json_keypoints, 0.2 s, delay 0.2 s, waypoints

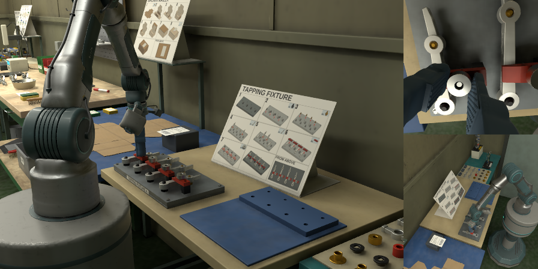R 427 317 66, 1 -1 -100, -47 -88 0, 27. Base. Camera -344 -984 560, 60 75 -28, 78 -63 -3
{"arm": {"points": [426.0, 318.1, 185.6, 438.4, 337.9, 65.6, 416.5, 296.7, 65.6]}, "base": [0.0, 0.0, 0.000]}

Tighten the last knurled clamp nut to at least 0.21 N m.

{"arm": {"points": [419.5, 327.0, 186.1, 429.9, 327.8, 66.2, 410.0, 325.3, 66.1]}, "base": [-0.2, 0.0, 0.000]}
